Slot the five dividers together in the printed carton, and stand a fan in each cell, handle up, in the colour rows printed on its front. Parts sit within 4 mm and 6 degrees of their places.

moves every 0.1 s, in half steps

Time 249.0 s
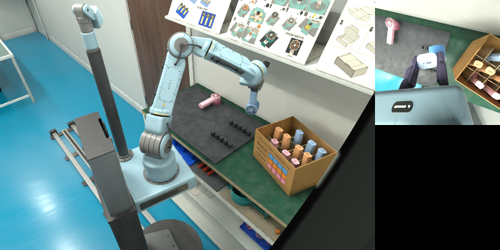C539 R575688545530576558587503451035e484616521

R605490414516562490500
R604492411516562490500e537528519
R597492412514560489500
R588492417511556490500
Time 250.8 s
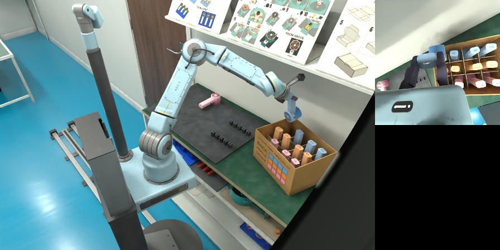C539 R607685516571562534538506408035e499627527

R505568502496498505500e528536521
R509584504495498506500
R506580505494500508500
R513562510490500513500
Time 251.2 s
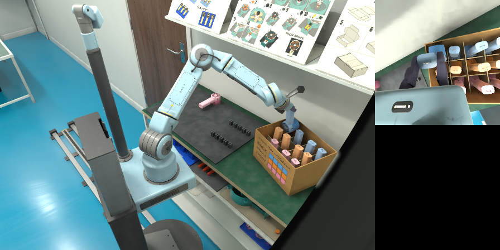C539 R609703517567568531539504408035e505635531

R523548517485500519500
R523544517486500520500
R518550513491500516500
R513558510493498510500
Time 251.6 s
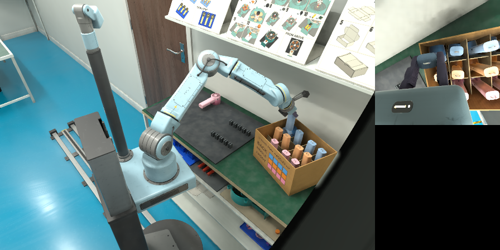C539 R613714521557579525539501408035e512644534

R508566506497498507500
R504562502500496504500
R503552499501494503500e521530503
R501548498502494501500
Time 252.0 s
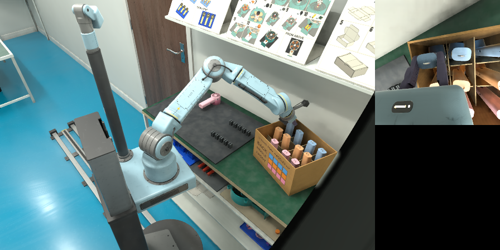C539 R614727521553580526542502409035e517652535

R498542499500496500500
R498524499500498500500
R498508499
hold
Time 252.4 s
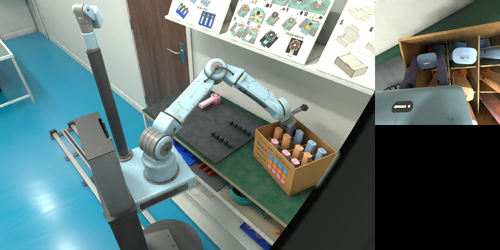C539 R614732521553580527543502410035e519655535

hold
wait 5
R500504500
R501508503
R501508503498500499500
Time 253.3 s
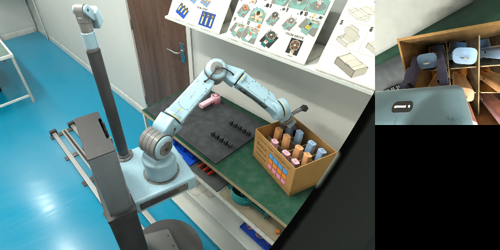C539 R614732521553580527543502410035e519655535

R500502500498498499500
R501502498502492501500
R503502497502488501500
R503502499502490501500
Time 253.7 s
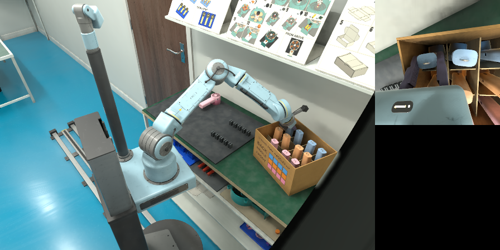C539 R614733521551580531547503412035e521655533

hold
hold
R500502500500500500514
R500502500500500500504
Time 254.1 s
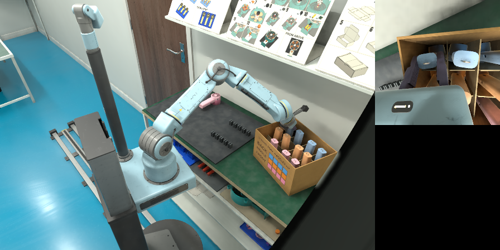C539 R614733521551580532549503413035e521655533

R501502498
R503498497
hold
R501500498
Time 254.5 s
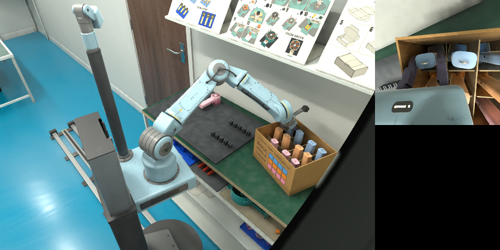C539 R615733521551580532549503413039e522655532

hold
hold
hold
R494482495500500500503
R485462493
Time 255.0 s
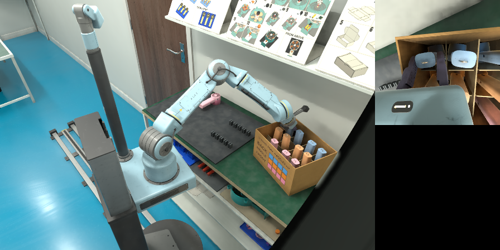C539 R615733520551580532549503413039e521654532

R476442500499496502500
R465436515497488501500
R440458550497470503500e454452505
R415486580494454504500
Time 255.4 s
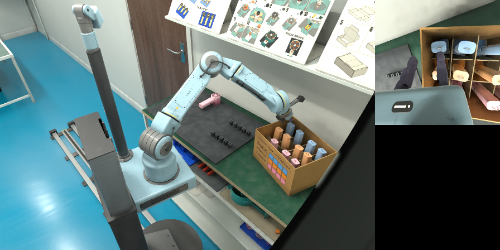C539 R606720524546581536559502419042e513643531

R403504592494446504500
R398508590493442506500
R397508587491442505500
R395510586489440504500
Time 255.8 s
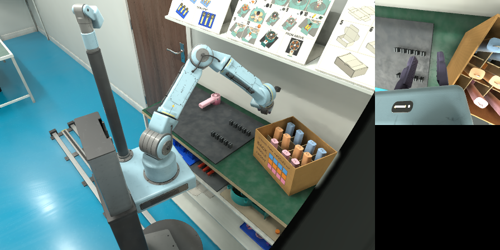C539 R584721544526585547587500451042e502635533

R392512579489438504500e456480515
R394514570489438504500
R393516566486438502500
R394516560484438502500
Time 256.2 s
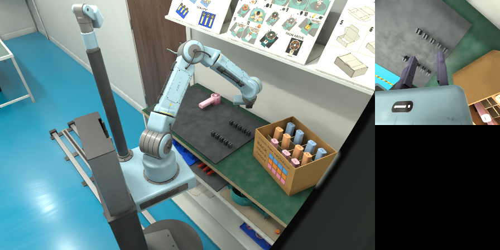C539 R563723558505588546599500489042e493630536

R396518550483436499500
R400520541482438496500
R408522533483440494500
R418524531482440492500
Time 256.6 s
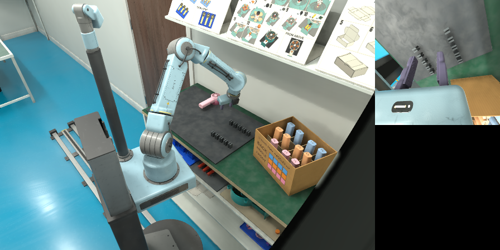C539 R538728569487594530591499542042e483629539

R431526530483440488500
R438528531483440484500
R445526530484440482500e448516532
R449526534487442481500
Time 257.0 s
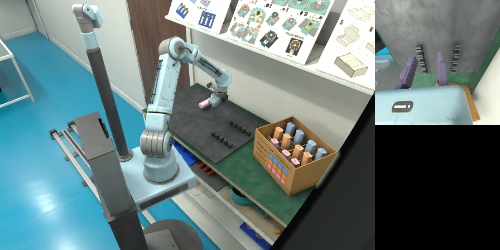C539 R524734576489599512562498578042e473631545

R456526539488442477500
R461524544491442476500
R461524553494444473500
R460522559498444471500
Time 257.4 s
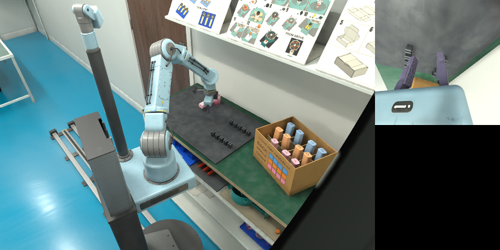C539 R515739586504600503521496598042e462634551

R460520563500444471500
R462520570502444472500
R462520575504444471500
R461518577507444470500
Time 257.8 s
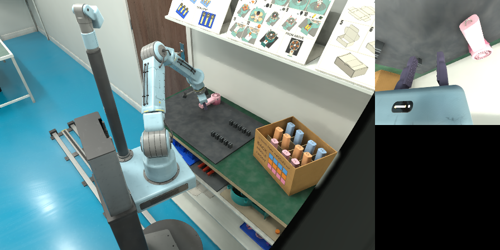C539 R506744601523597510477495597042e451639555

R461518577506448472500
R463518578508450473500
R467516564507460479500
R478510543505472485500
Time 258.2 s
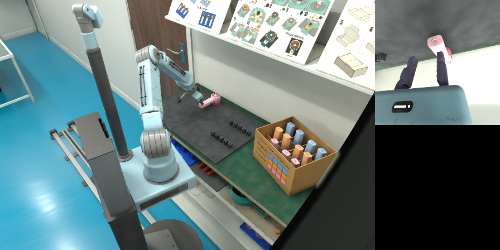C539 R498748617535590526443499582042e444645559

R490504522504486491500
R497502507
R500500500500500500500
hold
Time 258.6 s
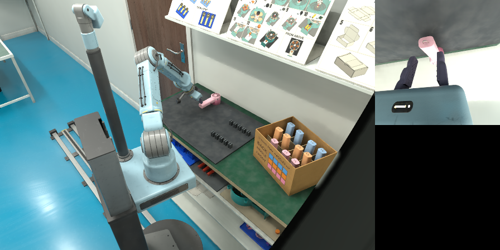C539 R497748620537588529437500578042e442646559

hold
R505514502509500489510
R509526504519500478500
R508532506524500471500
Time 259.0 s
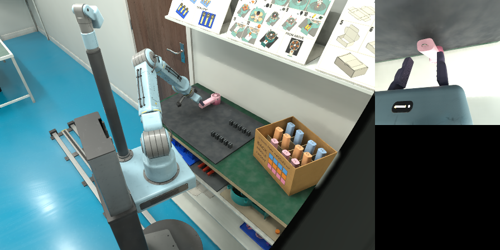C539 R498752621546581537437500578052e439649561

R511530505525500469500
R509530504520500474500
R510526502518500480500
R516520503512500488500
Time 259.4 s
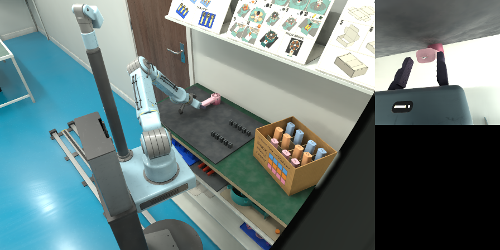C539 R500758622559565548437500578052e430661565

R518518504
R512512503
hold
hold
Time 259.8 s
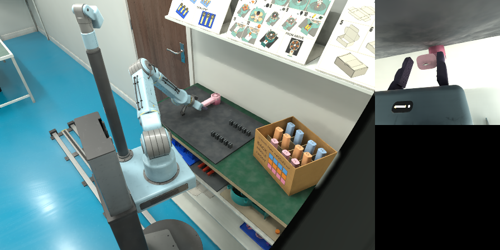C539 R502760622559565548437499578052e431664566

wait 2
R500500500500502500460
R500500500500502500460
R499500502500500500460
R500500500500500500460
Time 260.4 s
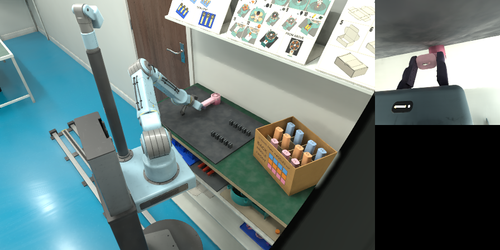C539 R502760622559565548437499578036e431664566

R500500500500500500490
R500500500500500500490
R500500500500500500490
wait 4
R501462503493500506500
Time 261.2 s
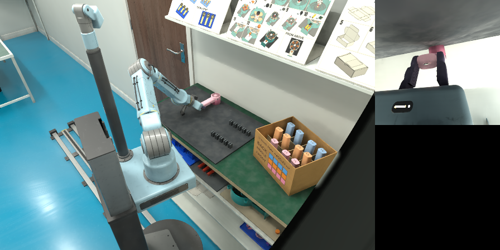C539 R502760622559565548438499578035e431664566

R501424503486500516500
R503394497483502523500
R503386488481506527500
R499398462482520536500
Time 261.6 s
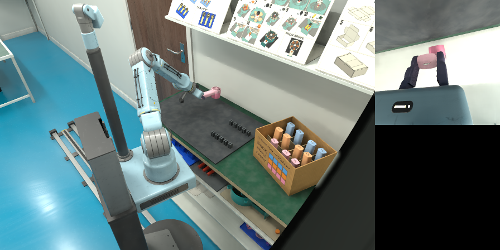C539 R503742622551576540439499579035e437644558

R496424437484534541500
R492454422486544542500
R489474414488550541500
R490480414489552539500
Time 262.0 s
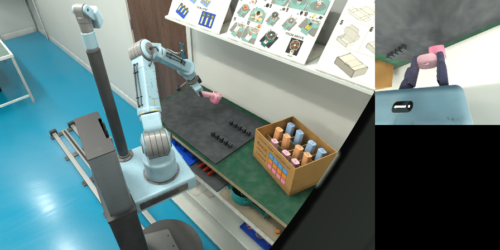C539 R501727605530594517469493595035e440632548

R493478418492552538500
R492476420493554539500e523470473
R493474422496556538500
R497472429497554536500
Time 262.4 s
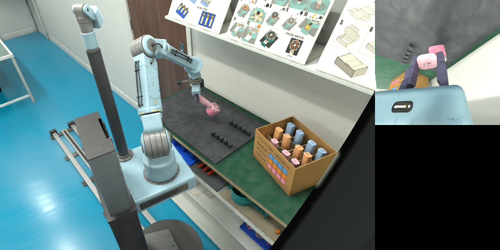C539 R499722588506600505511494599035e445625542

R502468433500556535500
R506464443505558533500
R509464451507558527500
R517464462511560525500
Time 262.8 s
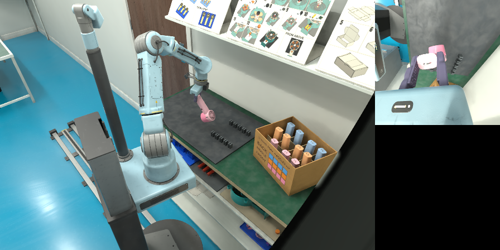C539 R500714575485598510552499585035e452617533

R525462469514560522500
R534462469516560518500e514478465
R537464466515562516500
R548466467517562512500
